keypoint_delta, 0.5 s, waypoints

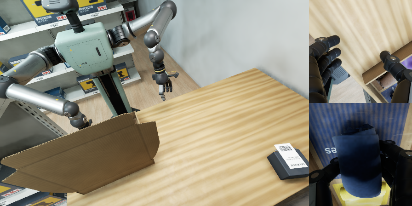R -455 773 393, 2 100 -4, 94 0 35, 35, tips 0 -27 145, 23 27 147, 0 26 146, -23 26 147. L -5 589 589, 12 97 -21, -29 -17 -94, 68, tips 0 44 145, 23 -42 147, 0 -42 147, -23 -42 147. Base. Camera 805, -9 74 66, 99 12 0

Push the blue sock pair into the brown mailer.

R501507500483500494517500507t500491500i500508500m500508501r500508500 L500500500500500496502501504t500500500i500500500m500500500r500500500 B500500500
